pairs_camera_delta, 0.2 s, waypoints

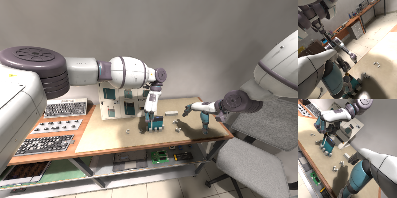R 258 131 562, 0 80 61, -48 -53 70, 119, tips 21 -14 152, 30 130 154, 6 130 154. L 5 115 599, -1 79 61, 13 -61 78, 6, tips 24 -40 133, 27 -75 135, 9 -56 79. Camera 587, 0 -79 -61

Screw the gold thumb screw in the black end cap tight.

R: position x=+0 y=+0 z=-1 rotation rx=+0.0 ry=-0.1 rz=-0.4 thumb thumb_x=+0 thumb_y=+0 thumb_z=+0 index index_x=+0 index_y=+0 index_z=+0 middle middle_x=+0 middle_y=+0 middle_z=+0 | L: position x=-1 y=-1 z=+1 rotation rx=+0.0 ry=-24.9 rz=-20.0 grip=+2 thumb thumb_x=+0 thumb_y=+2 thumb_z=+0 index index_x=-1 index_y=-1 index_z=+0 middle middle_x=+0 middle_y=+0 middle_z=+3
